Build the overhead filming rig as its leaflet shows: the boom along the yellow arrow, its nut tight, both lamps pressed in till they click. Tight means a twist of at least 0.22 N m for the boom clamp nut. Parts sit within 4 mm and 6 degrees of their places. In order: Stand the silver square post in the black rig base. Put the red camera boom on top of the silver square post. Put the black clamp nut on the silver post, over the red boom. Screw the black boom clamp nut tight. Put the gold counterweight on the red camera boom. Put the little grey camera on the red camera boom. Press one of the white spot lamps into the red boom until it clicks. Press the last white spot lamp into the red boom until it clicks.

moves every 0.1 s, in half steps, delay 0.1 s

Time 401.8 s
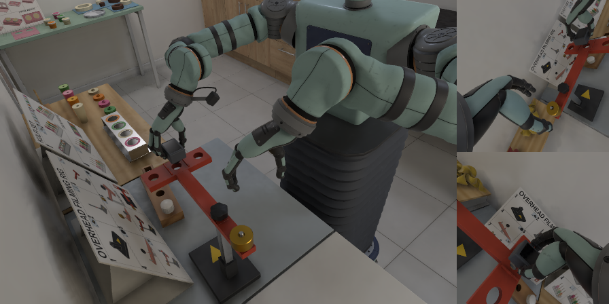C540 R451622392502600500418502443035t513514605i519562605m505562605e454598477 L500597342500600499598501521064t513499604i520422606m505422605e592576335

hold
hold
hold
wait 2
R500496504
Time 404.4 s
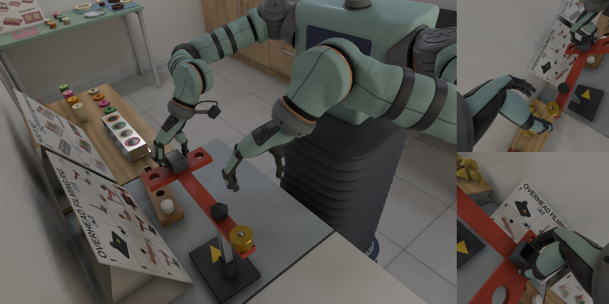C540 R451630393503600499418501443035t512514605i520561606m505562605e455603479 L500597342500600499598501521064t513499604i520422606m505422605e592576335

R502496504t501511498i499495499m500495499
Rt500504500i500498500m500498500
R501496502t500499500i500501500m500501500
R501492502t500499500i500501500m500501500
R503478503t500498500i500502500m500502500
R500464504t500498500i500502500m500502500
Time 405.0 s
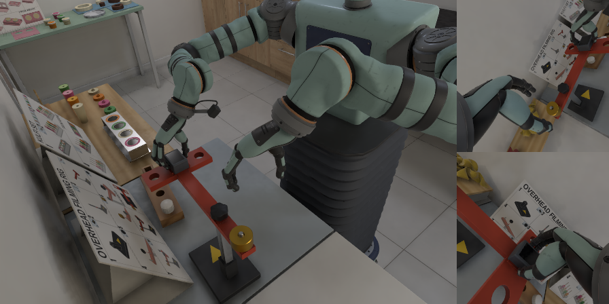C540 R451629393503600499418502443039t512512605i520563606m505563606e454603479 L500597342500600499598501521064t513499604i520422606m505422605e592576335

R488468518t500495500i500507500m500506500
R471480534t500491500i500511500m500511500
R453500554501498502500i500510500e492512553
R438518570501496502500t500495500e495524571
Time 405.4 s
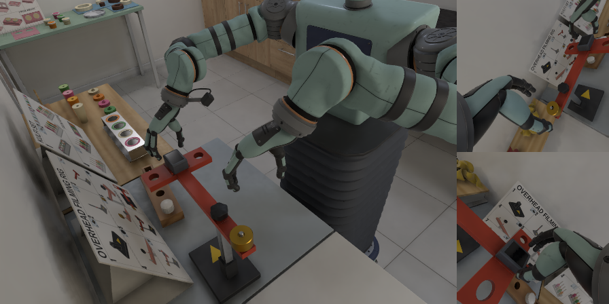C540 R445625400502600499418501442056t512504605i520573606m505573606e452601486 L500597341499600500598501521064t513499604i520422606m505422605e592576335

R435536573500492500500
R439552567501484502500
R452572542501472502500
R466586517501460502500
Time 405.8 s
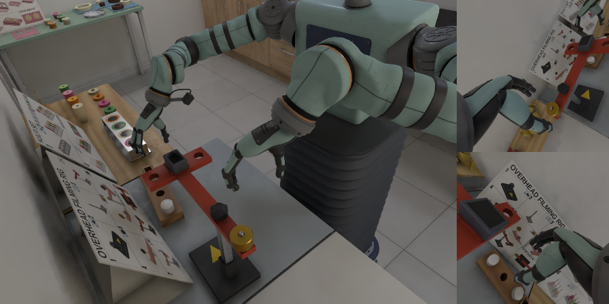C540 R433634412501600500424501435060t512502605i520575606m505575606e453605500 L500597342500600499598501521064t513499604i520422606m505422605e592576335

R484594494501450502500
R501594476499442503500
R513580464498436501500
R522564458498436501500
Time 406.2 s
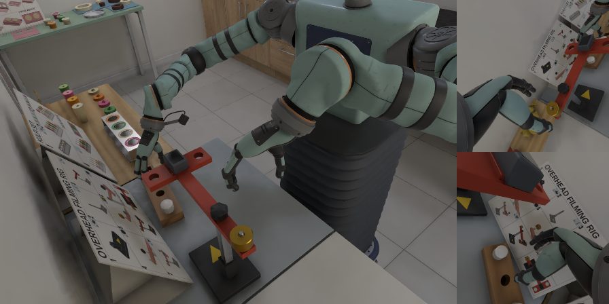C540 R431657409501600501462501407060t512502605i520575606m505575606e457617502 L500597342500600499598501521064t513499604i520422606m505422605e592576335

R524552459499446503500
R522544465499458503500
R514536481498476501500
R505530496
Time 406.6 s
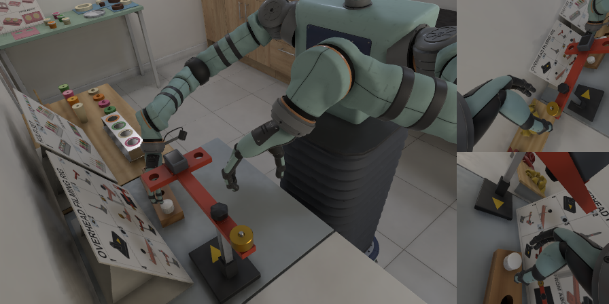C540 R435668402500600500493500400060t512502605i520575606m505575606e460622494 L500597342500600499598501521064t513499604i520422606m505422605e592576335

R502516504
hold
hold
hold
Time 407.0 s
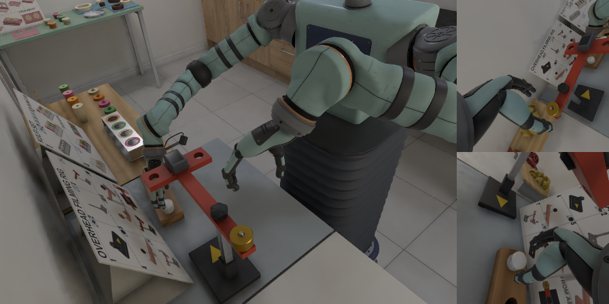C540 R434670402500600500493500400060t512502605i520575606m505575606e460623494 L500597342500600499598501521064t513499604i520422606m505422605e592576335

hold
hold
R502496499
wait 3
R502506499
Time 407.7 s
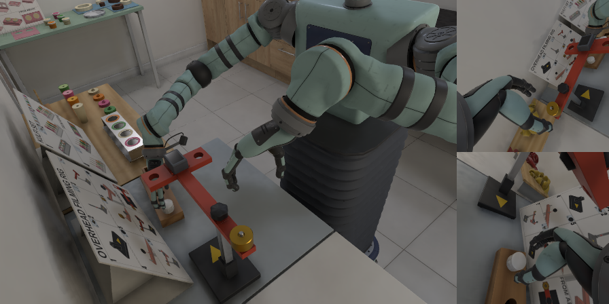C540 R435670402500600500493500400060t512502605i520575606m505575606e460623493 L500597342500600499598501521064t513499604i520422606m505422605e592576335

R502518499
R502528499
R503534501
R503530501
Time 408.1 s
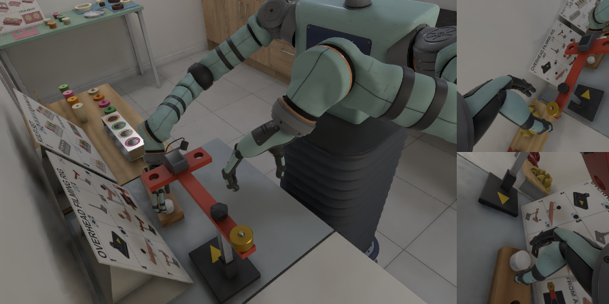C540 R435677401500600500493500400060t512502605i520575606m505575606e462626492 L500597342500600499598501521064t513499604i520422606m505422605e592576335

R503522501t500501500i500499500m500497500
R503512503t500507500i500493500m500492500
Rt500510500i500490500m500488500
Rt500510500i500490500m500488500
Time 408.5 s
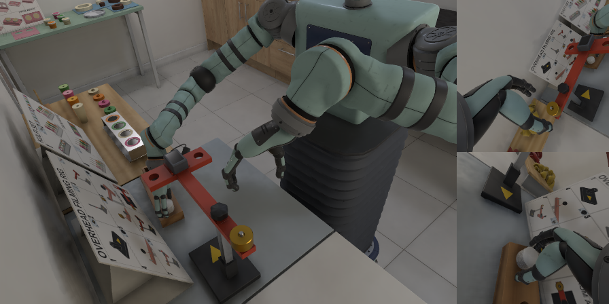C540 R435680401500600500493500400049t512507605i520570606m505568606e463627491 L500597342500600499598501521064t513499604i520422606m505422605e592576335

Rt500510500i500489500m500489500
Rt500510500i500495500m500494500
Rt500509500i500493500m500496500
Rt500501499i500498499m500497498
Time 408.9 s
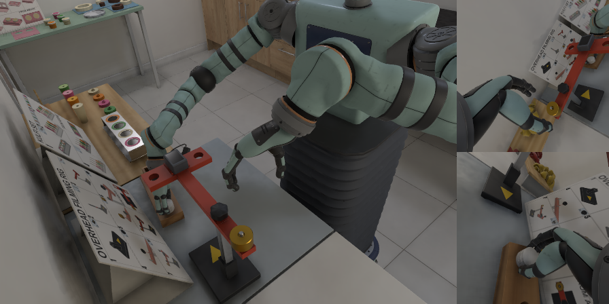C540 R435680401500600500493500400031t512516605i520561606m505560606e463627491 L500597342500600499598501521064t513499604i520422606m505422605e592576335

Rt501507498i499494498m500493497
R501488502t501514496i499492498m500490496
R501478502t501517496
R502468504t501516497m500491498
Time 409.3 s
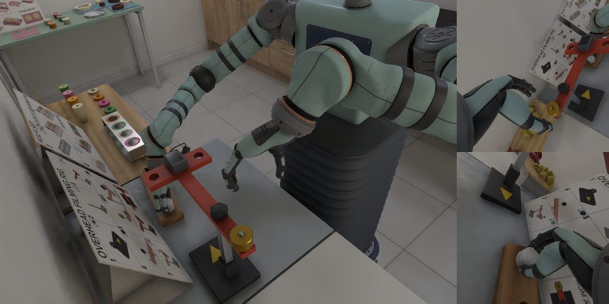C540 R435678401500600500493500400029t513516604i520558605m505558605e463626492 L500597342500600499598501521064t513499604i520422606m505422605e592576335

R502462504t501512498i500494499m500493498
R501466502
R503476501t500512498
R501486502i499495499
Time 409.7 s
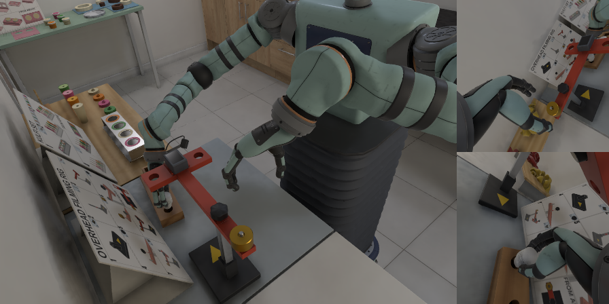C540 R435672401500600500493500400029t513516604i521558605m505558605e461624493 L500597342500600499598501521064t513499604i520422606m505422605e592576335

hold
hold
hold
R497484512
R490468528
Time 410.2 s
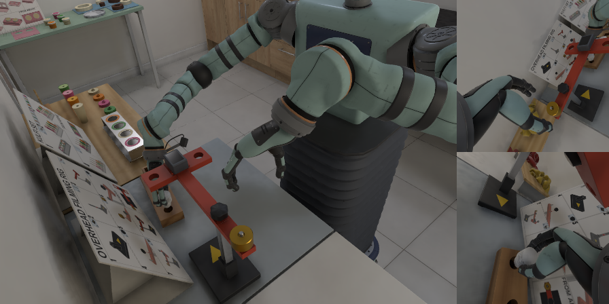C540 R435671402500600500493500400030t513516604i520558605m505558605e460623494 L500597342500600499598501521064t513499604i520422606m505422605e592576335

R486450543
R480434550t501514497i499494499m500492498
R481416536t501515497
R485400517499502498500t501517496i499493498m500491497
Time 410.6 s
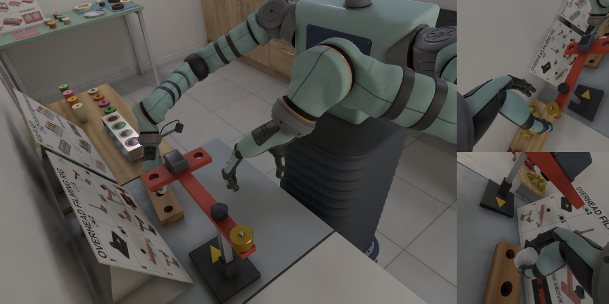C540 R430659410499600500493500400029t513516604i520558605m505558605e457616503 L500597342500600499598501521064t513499604i520422606m505422605e592576335

R492394492501504497500t501518496i499492498m500490497
R499394472502504499500
R508398458500504500500t501515497i499494499m499491497
R515404448500504500500t500512498i499495499m499493498
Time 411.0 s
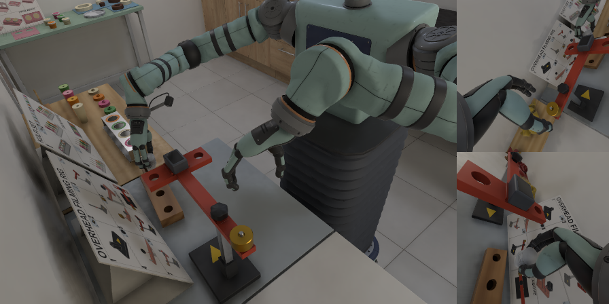C540 R429637407500600500490500400029t513516604i520558605m506558606e452604498 L500597342500600499598500521064t513499604i520422606m505422605e592576335

R523412441
R528424434499498498500
R536448431497494499500
R537470434498494501500
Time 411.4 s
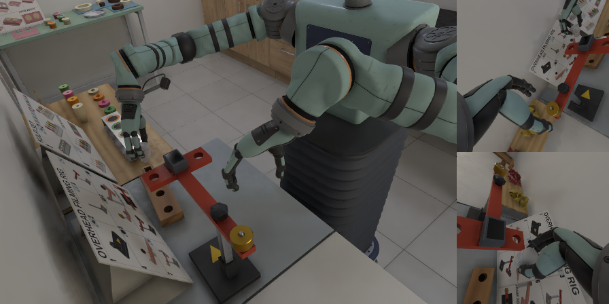C540 R434620393501600500490500400030t513516604i520558605m505558606e452596483 L500597342500600499598501521064t513499604i520422606m505422605e592576335

R529496455t500514497i499494499m500492497
R519516477498498501500t501516496i499493498m500491496
R510522492t500514497i499494499m500492497
R504522498t500512498i500495499
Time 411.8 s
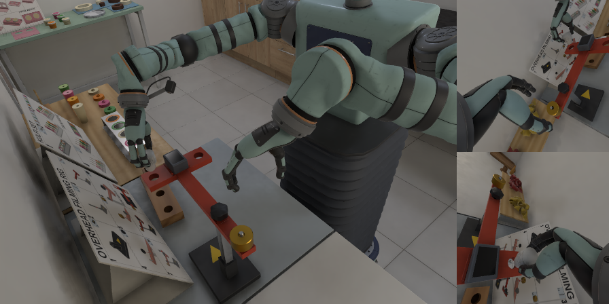C540 R439620384501600500493500400029t513516604i520558605m505558606e454596477 L500597341500600500598501521064t513499604i520422606m505422605e592576335

R501514502m500493498
hold
hold
hold
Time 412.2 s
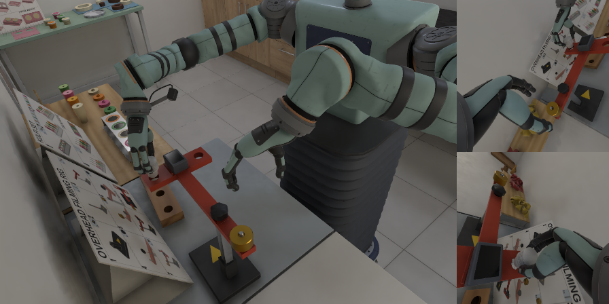C540 R439623384501600499493499400029t512516604i521558605m505558606e454598477 L500597342500600499598501521064t513499604i520422606m505422605e592576335

R503498503
R502500504
R502504504
R501506502
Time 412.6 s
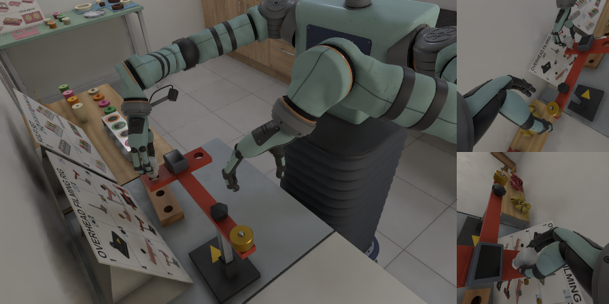C540 R439624384501600499493499400029t512516604i521558605m505558606e454598477 L500597342500600499598501521064t513499604i520422606m505422605e592576335

R503508501
R503508503
R503504503
hold
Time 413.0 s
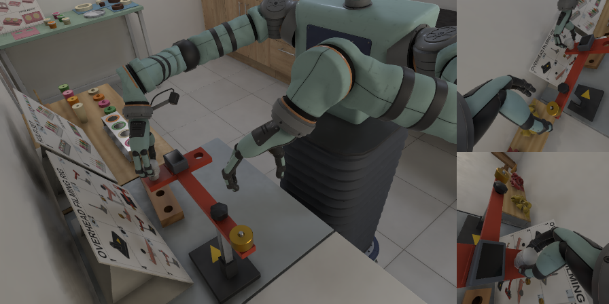C540 R439626384501600499493499400029t512516604i521558605m505558606e454600478 L500597342500600499598501521064t513499604i520422606m505422605e592576335

hold
R502504504
R502512504
R502514504
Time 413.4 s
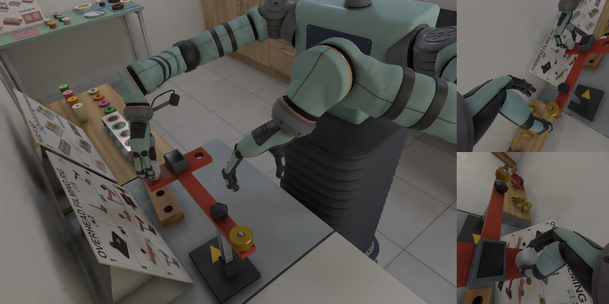C540 R440628384501600499493499400029t512516604i521558605m505558606e455601478 L500597342500600499598501521064t513499604i520422606m505422605e592576335

R503512501
R503508501
R502506504
Rt501514497m500492497
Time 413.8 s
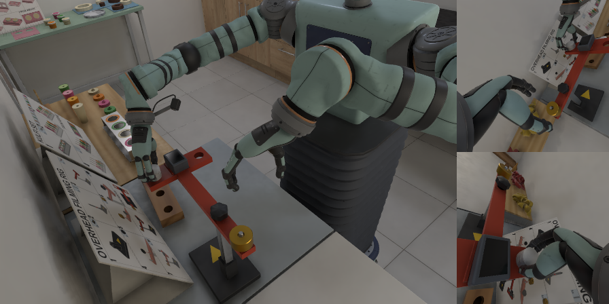C540 R440630384501600499493499400029t512516604i520558605m505558606e455602478 L500597342500600499598501521064t513499604i520422606m505422605e592576335

Rt502516497i499494498m500491497
R503496501t502517496i498493498
R502492499t502518496m500490497
R503490501t502515497i499494499m500492497
R503490503t501513498i499495499m500493498
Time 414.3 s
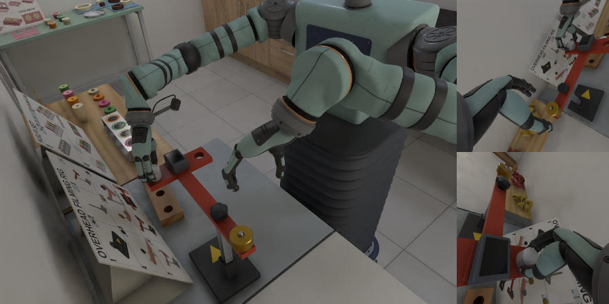C540 R439630384501600499493499400029t512516604i520558605m505558606e455602478 L500597342500600499598500521064t513499604i520422606m505422605e592576335

hold
R501492502t501515497i499493498m500491497
Rt501517496m500490496
Rt501518496i499492498
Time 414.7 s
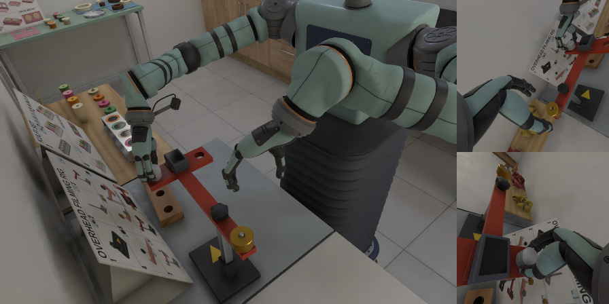C540 R440629384501600499493499400029t512516604i520558605m505558606e455601478 L500597342500600499598501521064t513499604i520422606m505422605e592576335

Rt501514497i499494498m500492497
Rt500504499i500498499m500497499
R502492506t500499500i500501500m500501500
Rt500499500i500501500m500501500
R502490504t500498500i500502500m500502500
R502478504t500498500i500502500m500502500
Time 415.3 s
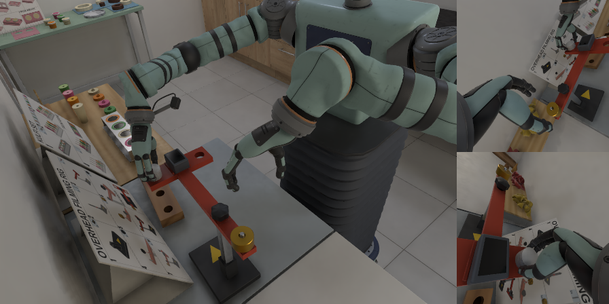C540 R440629384501600499493499400033t512514605i520560605m505560606e455601478 L500597342500600499598501521064t513499604i520422606m505422605e592576335

R500466504t500495500i500507500m500507500
R495460513501502502500t500490500i500512500m500512499
R486460528501504502500t500492500i500512500m500512499
R472470551500508500500t500495500
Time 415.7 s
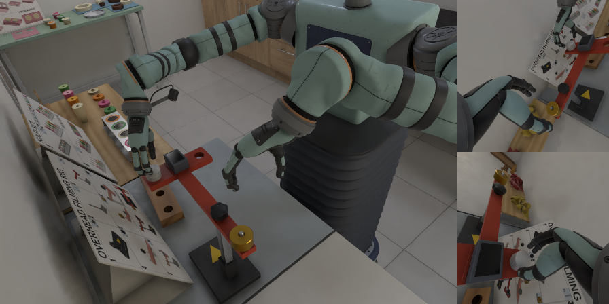C540 R438622386500600499492499400048t512507605i520569605m505568606e453597480 L500597342500600499598501521064t513499604i520422606m505422605e592576335

R459488567499512498500t500499500
R453518574500510500500
R456542575
R462558570
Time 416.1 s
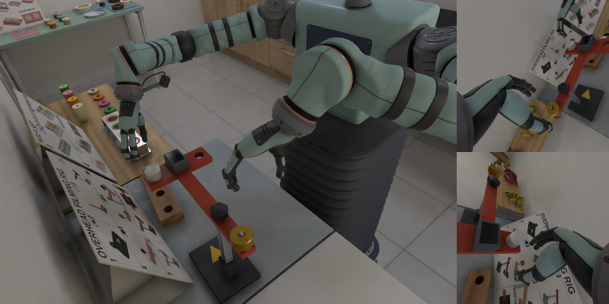C540 R429623400500600499485499401056t512505605i520574605m505574605e451599494 L500597342499600499598501521064t513499604i520422606m505422605e592576335

R470566567
R475572565503496501500
R480576565503494501500
R484578565500494500500
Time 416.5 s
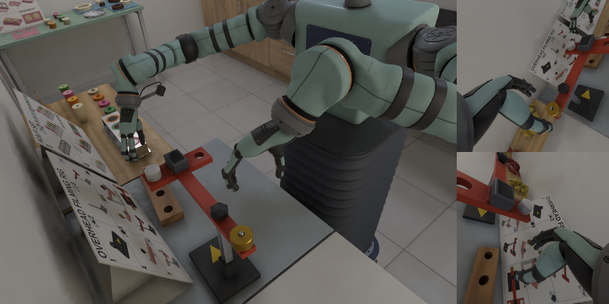C540 R422639415500600499487499401056t512505605i520574605m505574605e453607506 L500597342500600499598501521064t513499604i520422606m505422605e592576335

R487578566500494500500
R488578564502494499500
R488576559502496499500
R491566545501496502500
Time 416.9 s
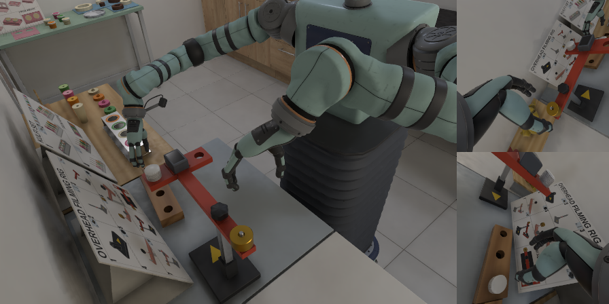C540 R419655427500600500491500400056t512505605i520574605m505574605e456613514 L500597342500600499598501521064t513499604i520422606m505422605e592576335

R496554532
R500542515
R502530504
R502514499
